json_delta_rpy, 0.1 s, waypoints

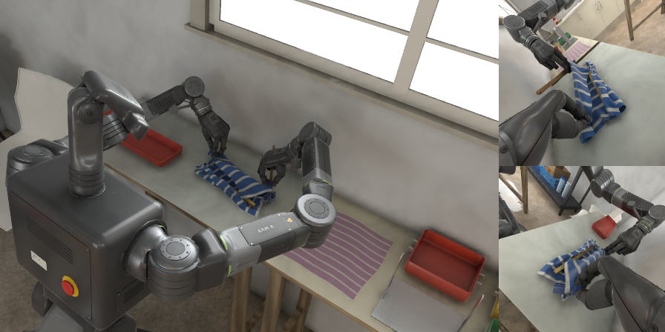R 588 -122 844, 0 -1 -100, -23 97 -1, 3, tips 11 39 124, 24 55 125, 7 59 126, -10 43 56, -22 42 51. L 617 122 823, 0 -7 -100, 10 99 -7, 0, tips 13 -46 124, 25 -52 126, 7 -56 128, -10 -43 56, -22 -42 51. Base. Camera -319 -608 1757, 65 41 -64, 58 -81 7

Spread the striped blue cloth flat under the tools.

{"right": {"position": {"x": -0.2, "y": -0.5, "z": -2.3}, "rotation": {"roll": 0.1, "pitch": -0.9, "yaw": 0.0}, "grip": 0.00, "thumb": {"thumb_x": 6.6, "thumb_y": 24.0, "thumb_z": -10.0}, "index": {"index_x": -2.7, "index_y": -10.4, "index_z": -4.5}, "middle": {"middle_x": -0.8, "middle_y": -14.0, "middle_z": -7.0}, "ring": {"ring_x": -0.1, "ring_y": 0.3, "ring_z": -0.1}, "little": {"little_x": 0.7, "little_y": -1.2, "little_z": 1.4}}, "left": {"position": {"x": -0.6, "y": 0.1, "z": 0.1}, "rotation": {"roll": 0.7, "pitch": 0.1, "yaw": -0.3}, "thumb": {"thumb_x": 4.5, "thumb_y": -20.9, "thumb_z": -10.0}, "index": {"index_x": -5.4, "index_y": 14.6, "index_z": -6.0}, "middle": {"middle_x": -2.6, "middle_y": 17.5, "middle_z": -9.0}, "ring": {"ring_x": -1.0, "ring_y": -1.0, "ring_z": -1.0}, "little": {"little_x": 0.6, "little_y": 1.0, "little_z": 0.6}}, "base": {"forward": -0.1, "left": -0.2, "turn_left": -0.1}}
